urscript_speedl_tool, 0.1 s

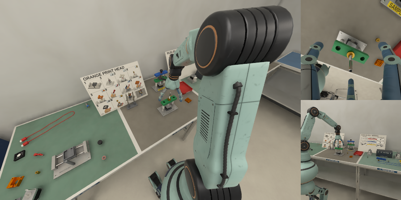R 137 501 493, 0 100 1, 89 0 46, 142, tips 0 -82 146, 70 41 147, -71 41 147. Base. Head -31 48. Camera 652, 0 74 67, 100 0 0

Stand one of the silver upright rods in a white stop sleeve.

speedl(in_tool([0.006, -0.008, -0.164, 0.00, 0.01, -0.09]), a=5)
rq_move(0)
set_thumb([0.000, 0.000, 0.000])
set_index([0.000, 0.000, 0.000])
set_middle([0.000, 0.000, 0.000])
set_base([0.000, 0.000, 0.00])
set_head([0.00, 0.00])
